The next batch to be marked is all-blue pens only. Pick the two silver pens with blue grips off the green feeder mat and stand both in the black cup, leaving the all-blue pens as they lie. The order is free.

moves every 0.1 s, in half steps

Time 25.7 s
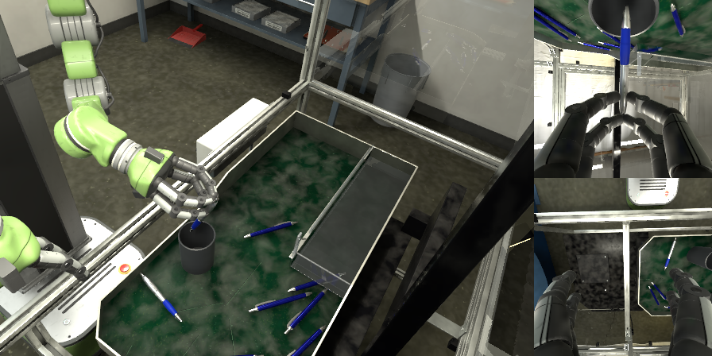C545 R434622307500600501554499584126t518426647i518574647m482574647r482426647e381586355 L484639370591531471531500595007t518512646i518489646m482495645r482505645e402647456

L498526504
L500526504
L497526506
L495528507
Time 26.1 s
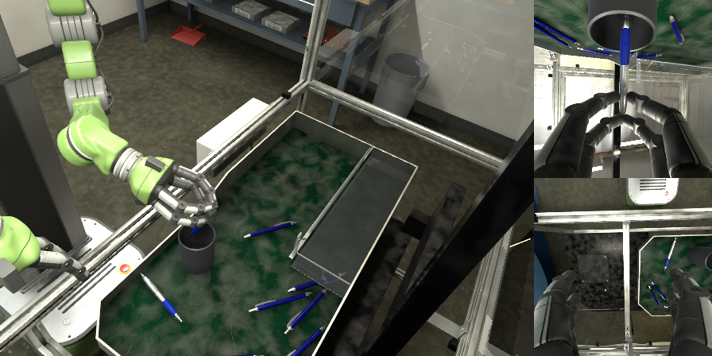C545 R434622307500600501554499584126t518426647i518574647m482574647r482426647e381586355 L484645371591531471531500595007t518512646i518489646m482495645r482505645e401649458

L493528505
L496528504
L496528502
L496526502
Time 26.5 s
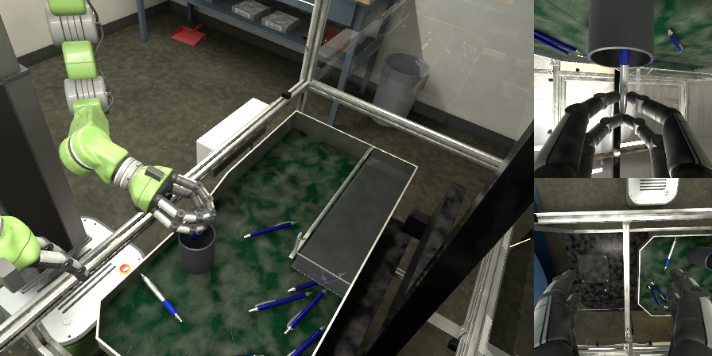C545 R434622307500600501554499584126t518426647i518574647m482574647r482426647e381586355 L483651371591531471531500595007t518512646i518489646m482495645r482505645e400650460

L494524501
L494526503
L494522503
L494518501
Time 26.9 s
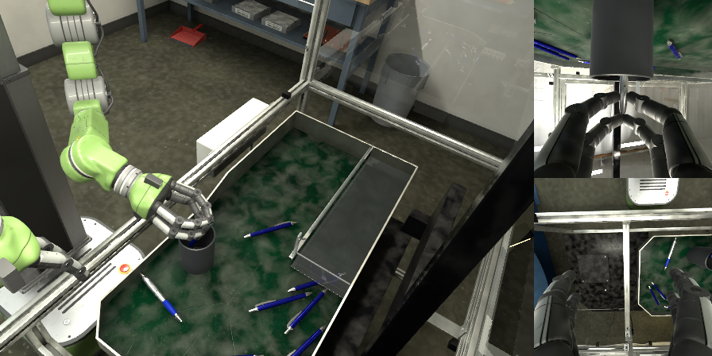C545 R434622307500600501554499584126t518426647i518574647m482574647r482426647e381586355 L482656371591531471531500595007t518512646i518489646m482495645r482505645e400651461

L496514502
L498508502
L500502502
hold
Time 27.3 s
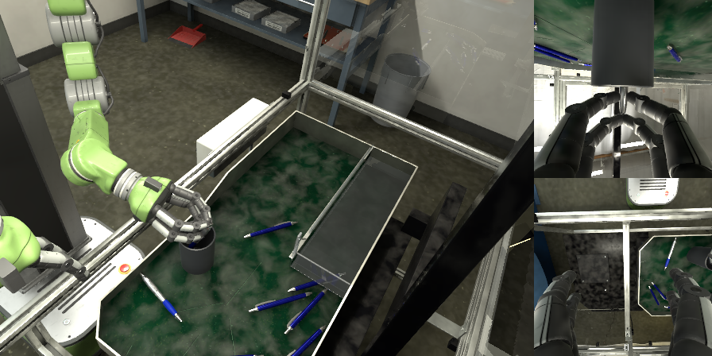C545 R434622307500600501554499584126t518426647i518574647m482574647r482426647e381586355 L482658371591531471531500595007t518512646i518489646m482495645r482505645e399651461

hold
hold
hold
hold
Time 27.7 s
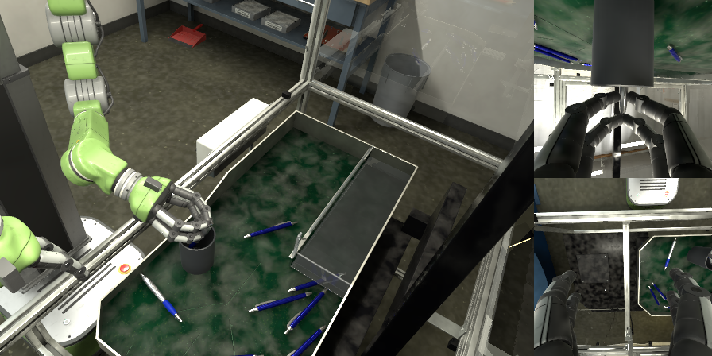C545 R434622307500600501554499584126t518426647i518574647m482574647r482426647e381586355 L482658371591531471531500595007t518512646i518489646m482495645r482505645e399651461

L500498502
hold
hold
L500500502
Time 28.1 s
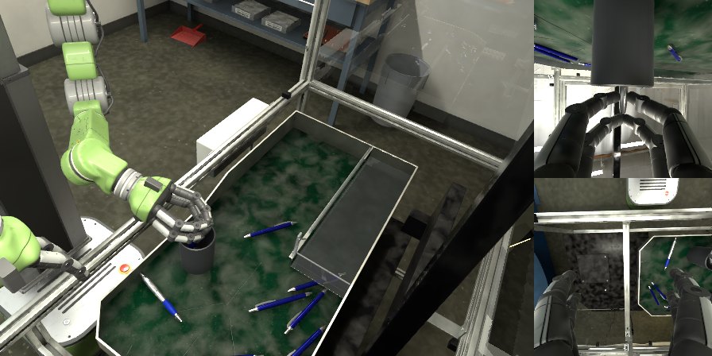C545 R434622307500600501554499584126t518426647i518574647m482574647r482426647e381586355 L482658371591531471531500595007t518512646i518489646m482495645r482505645e400651461

hold
hold
L502502500
L504506500
